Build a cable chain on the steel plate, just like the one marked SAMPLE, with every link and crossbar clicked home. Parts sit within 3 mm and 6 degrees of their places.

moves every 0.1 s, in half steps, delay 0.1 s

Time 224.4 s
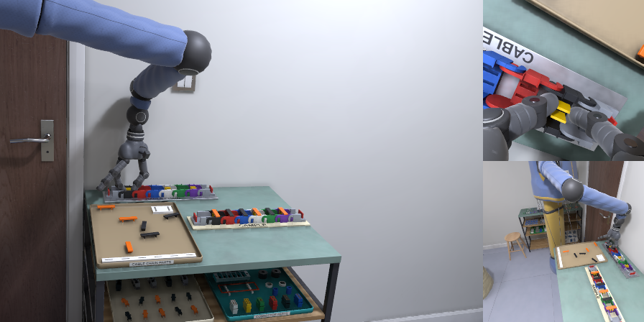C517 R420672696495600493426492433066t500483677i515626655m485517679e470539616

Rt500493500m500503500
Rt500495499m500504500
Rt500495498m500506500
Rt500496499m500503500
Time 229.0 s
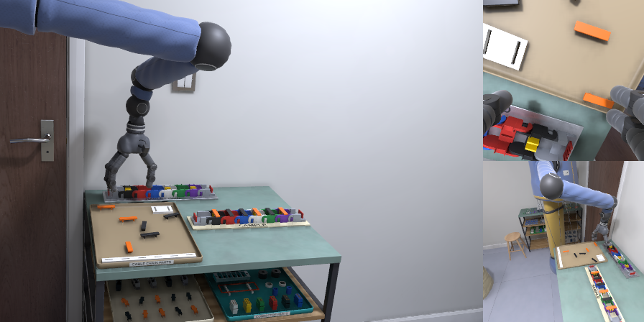C517 R426658667495600496419493442109t500430677i515562678m485562678e484531588

R523498369500514500500t500509499i500488499m500488499e529492367
R520496371500514500500t500509500i500488494m500488494e522492367
R521498373500514500500t500509500i500488488m500488488e515490365
R523498372500514500500t500510500i500487484m500487484
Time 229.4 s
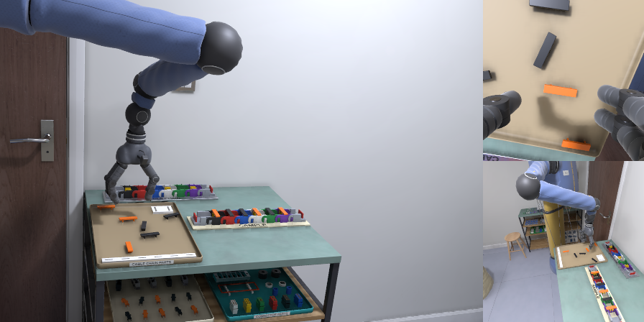C517 R431658640495600497413494451083t500441676i515546676m485546676e490529561

R523500372500514500500t500510498i500489488m500489488
R521512376499514498500t500512491i500490494m500490494
R519530383499514498500t500512485i500491498m500491498
R516548405502510499500t500512485i500495500m500495500
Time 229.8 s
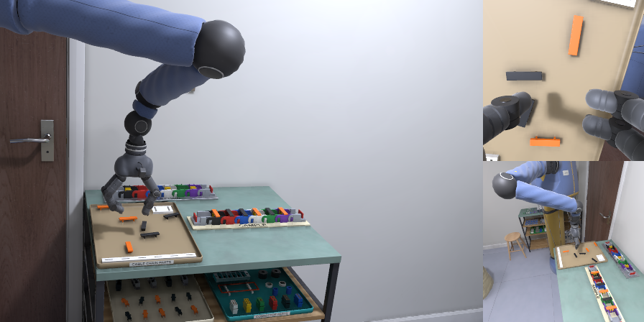C517 R436660613495600498408495460054t500454674i515531660m485530660e491528532

R513556427502508499500t500510491i500495500m500495500
R507546457t500508496
R503528480500502500500t500506499
R498512494t500505500
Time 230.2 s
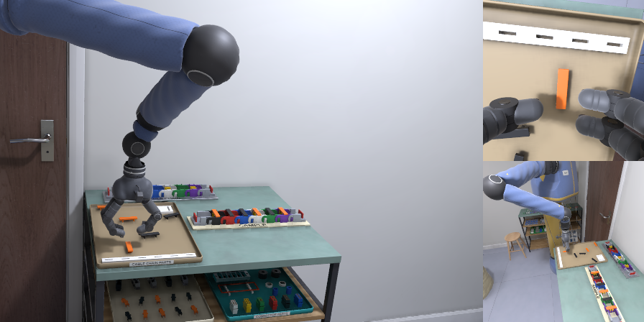C517 R439670597496600499406496466032t500469659i515524660m485524660e488530517

hold
R496496498t500504499i500498499m500498499
Rt500503500i500499500m500499500e502490499
Rt500502499i500498499m500498499
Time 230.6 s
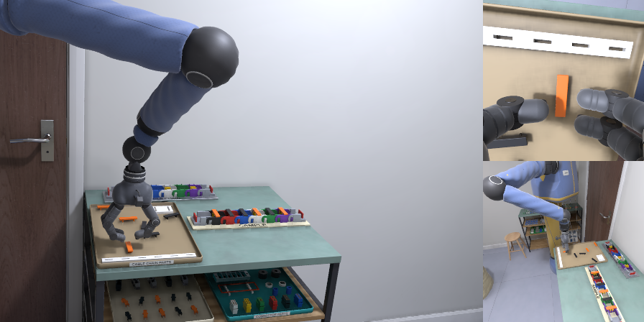C517 R439672596496600499406496466026t500474658i515522660m485522660e488530516

Rt500501500i500501500m500501500
R497500500
R498510501t500500501
R498520501500502500500
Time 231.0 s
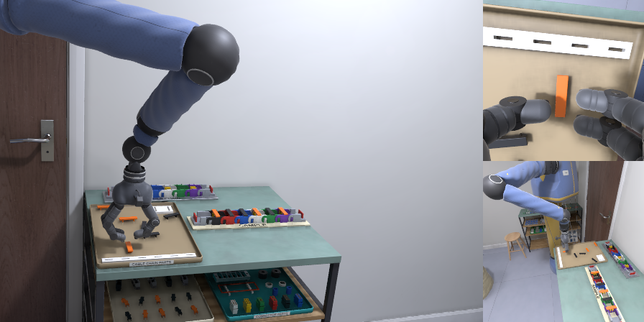C517 R439672596496600499406496466024t500476658i515522660m485522660e488529517

R497526500
R497526500
R499514498
hold
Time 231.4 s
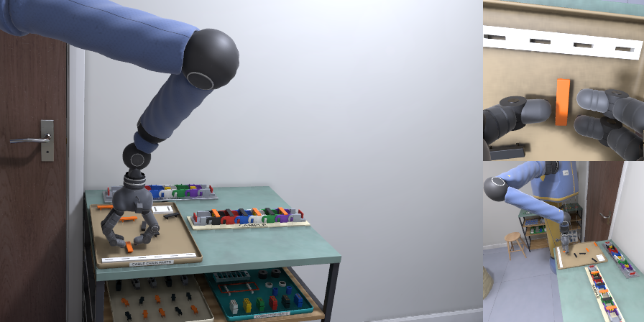C517 R439678596495600499406495467024t500476659i515523660m485523660e488532519

R497498500
R497498500
Rt500505500i500496500m500496500
hold
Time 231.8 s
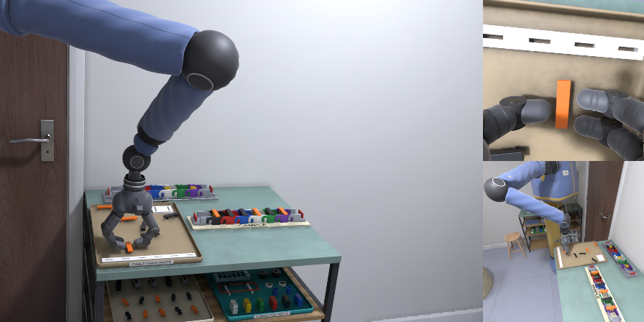C517 R439678596495600499406495467024t500476659i515523660m485523660e488532519

Rt500505500i500496500m500495500
Rt500503500i500496500m500495500
Rt500503500i500496500m500496500
Rt500503500i500496500m500495500
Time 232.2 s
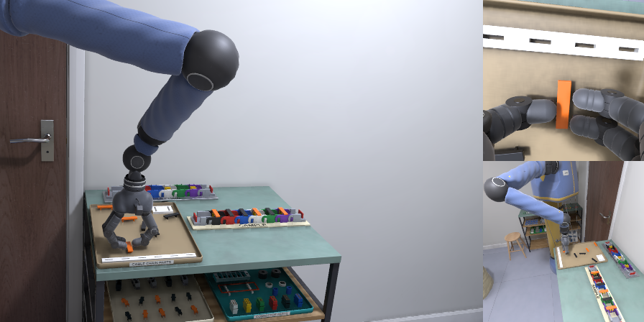C517 R440678596495600499406495467013t500482659i515518660m485517660e488532519

Rt500503500i500496500m500495500
Rt500504500i500496500m500495500
Rt500499499i500496500m500501500
Rt500500499i500500499m500499499
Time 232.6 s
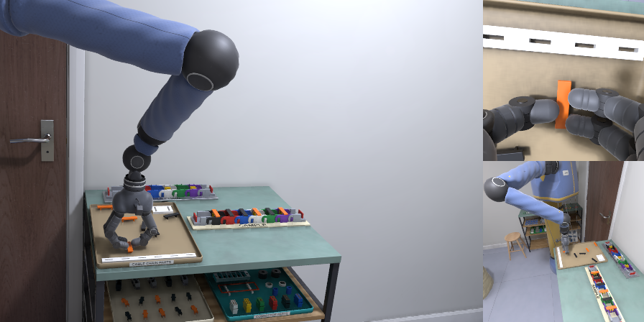C517 R440678596495600499406495467007t500484659i515514660m485513661e488532519

Rt500503498i500499499m500497498
Rt500505497i500498498m500496498
R497496500
R497492500t500505497
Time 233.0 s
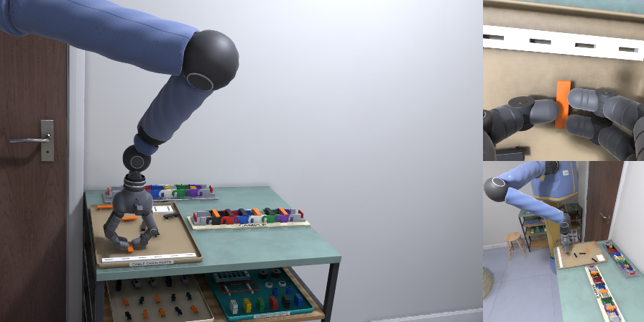C517 R440678596495600499406495467007t500484659i515513660m485513660e488532519

R497486500
R497476500i500497499
R497468500m500495498
R496454505
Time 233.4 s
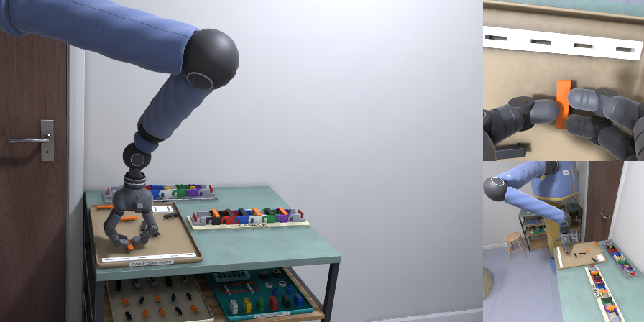C517 R440676596495600499406495467007t500484659i515513660m485513660e488531518

R495446514
R488456534
R482478556
R478490590e512512599
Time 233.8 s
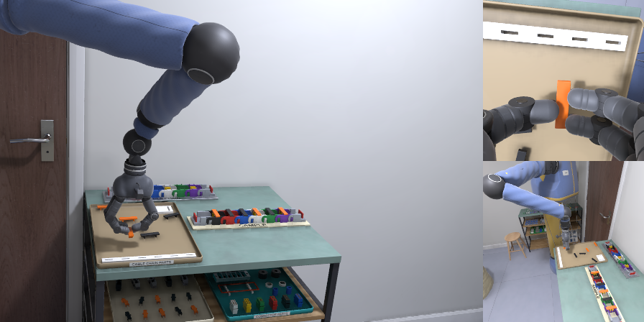C517 R439667599496600500406496467007t500484659i515513660m485513660e489528518

R475494615e512514624
R471494630
R468494635
R467496631
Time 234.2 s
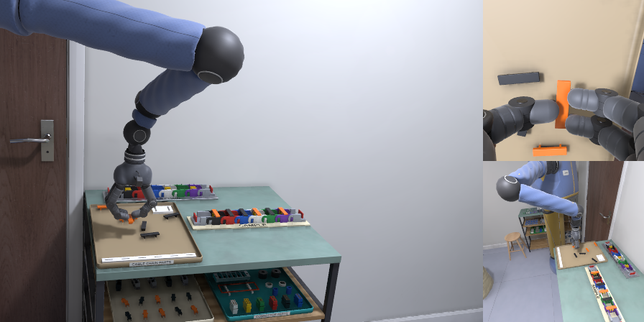C517 R434666622495600499406495467007t500484659i515513660m485513660e491532542

R467496631502502499500e485512632
R468498630
R469496634
R469498634
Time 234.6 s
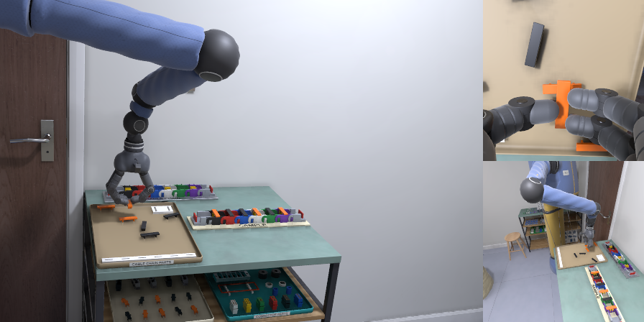C517 R428666650496600499405495468007t500484659i515513660m485513660e488535571

R469496634
R470496629e457508616
R471496627502502499500e454504611
R474496611
